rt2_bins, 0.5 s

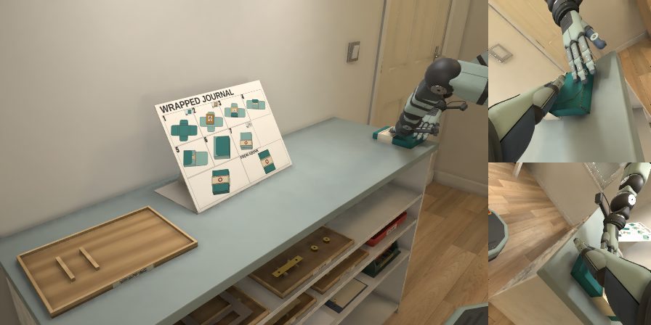R 520 -115 870, 0 1 -100, -6 100 1, 26, tips 47 87 63, 23 121 81, 4 129 85, -15 122 82. L 554 25 862, 7 -23 -97, -66 72 -22, 25, tips 47 -87 62, 22 -120 81, 4 -129 86, -15 -123 81. Base. Camera -64 1372 1397, 68 -61 -40, -67 -75 0

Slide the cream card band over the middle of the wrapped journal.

0 137 128 128 128 128 128 174 128 128 128 128 128 128 129 127 130 128 129 126 128 128 129 129 132 128 223 128 128 128 128 128 128 128 128 128 128 128 127 128 128 128
